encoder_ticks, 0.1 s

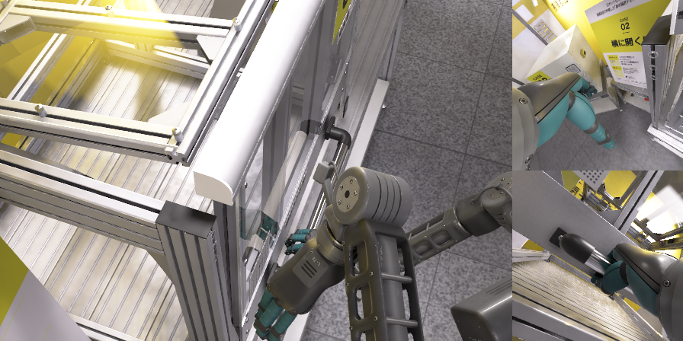R joints 26 56 -76 78 -79 -51 153, 576 -389 973, 78 0 -63, 63 -1 78, 0, tips 13 50 120, 21 49 124, 4 51 124, -12 48 122. L joints 142 0 -103 72 -68 115 -61, 458 -22 1577, 1 -5 -100, -51 -86 3, 96, tips 15 12 123, 21 -106 124, 4 -106 125, -13 -107 122. Torso joints 581. Camera 356 348 2478, 21 -51 -83, -94 -35 -2
2349,2683,1182,2933,1145,1471,3784,0,13,50,120,21,49,124,4,51,124,-12,48,122,3667,2052,875,2864,1269,3358,1355,96,15,12,123,21,-106,124,4,-106,125,-13,-107,122,581

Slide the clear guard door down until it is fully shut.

2335,2646,1169,2874,1117,1458,3814,0,19,71,108,20,34,117,5,44,120,-12,48,122,3668,2054,876,2867,1271,3358,1357,96,15,12,123,21,-106,124,4,-106,125,-13,-107,122,580
